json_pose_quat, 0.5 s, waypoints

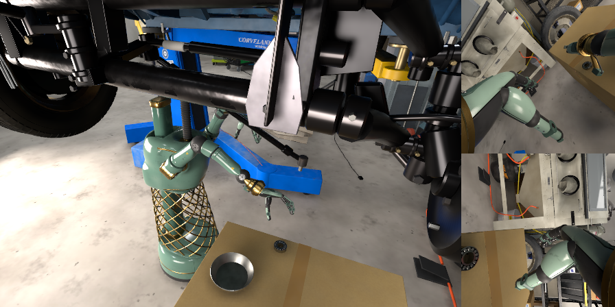R 591 -229 788, 47 -42 -78, 84 47 26, 74, tips 13 -4 104, 18 83 105, 4 83 105. L 378 -36 978, 0 0 -100, -100 0 0, 81, tips 13 10 103, 18 -89 104, 3 -89 105. Camera 711 -986 1462, -35 80 -48, 92 40 1
{"right": {"position": [0.591, -0.229, 0.788], "rotation": [0.331, 0.510, 0.792, -0.050], "gripper": 0.074, "thumb": [0.013, -0.004, 0.104], "index": [0.018, 0.083, 0.105], "middle": [0.004, 0.083, 0.105]}, "left": {"position": [0.378, -0.036, 0.978], "rotation": [0.000, 0.707, -0.707, -0.001], "gripper": 0.081, "thumb": [0.013, 0.010, 0.103], "index": [0.018, -0.089, 0.104], "middle": [0.003, -0.089, 0.105]}}

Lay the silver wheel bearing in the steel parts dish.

{"right": {"position": [0.609, -0.230, 0.666], "rotation": [0.162, 0.555, 0.812, -0.083], "thumb": [0.013, -0.004, 0.105], "index": [0.018, 0.082, 0.105]}, "left": {"rotation": [0.001, 0.708, -0.706, -0.001]}}
